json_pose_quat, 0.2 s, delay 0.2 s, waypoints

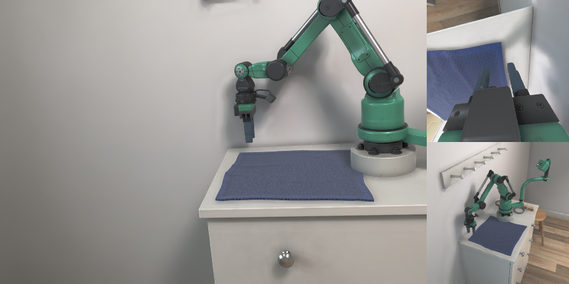R 140 -318 56, 0 0 -100, -72 -69 0, 33. Camera 892 661 402, -52 -81 -28, -82 56 -10
{"arm": {"position": [0.140, -0.318, 0.056], "rotation": [0.000, 0.920, -0.392, -0.001], "gripper": 0.033}}

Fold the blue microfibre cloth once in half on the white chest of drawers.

{"arm": {"position": [0.140, -0.319, 0.047], "rotation": [0.000, 0.912, -0.410, -0.001]}}
